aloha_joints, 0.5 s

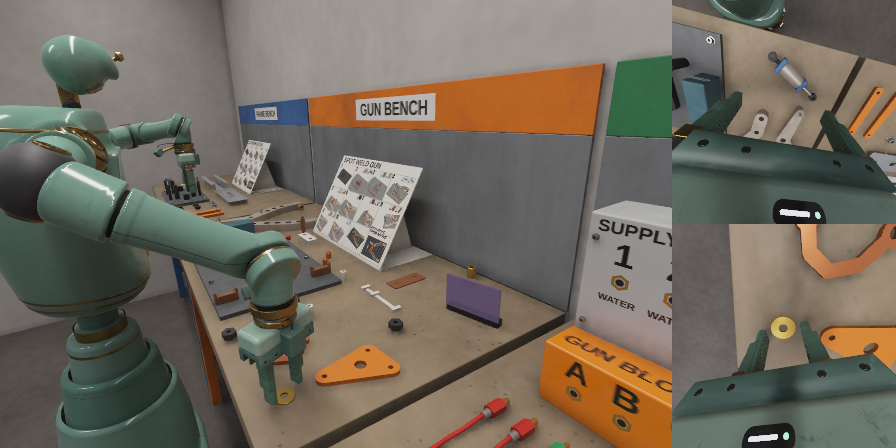R joints 49 95 -73 85 116 -71 76, 312 -629 874, 0 0 -100, 92 39 0, 45. L joints 98 76 -84 138 135 -116 101, 324 298 1044, 0 0 -100, 0 100 0, 110. Torso joints 340. Base. Camera 179 -1102 1287, 44 85 -30, 88 -47 -6
[1.717, 1.333, -1.468, 2.411, 2.350, -2.030, 1.759, 1.00, 0.855, 1.652, -1.272, 1.491, 2.029, -1.232, 1.323, 0.41, 0.340, 0.000, 0.000, 0.000]

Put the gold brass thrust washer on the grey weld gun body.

[1.716, 1.333, -1.468, 2.410, 2.350, -2.030, 1.759, 1.00, 0.842, 1.636, -1.283, 1.482, 2.002, -1.195, 1.321, 0.41, 0.340, 0.000, 0.000, 0.001]
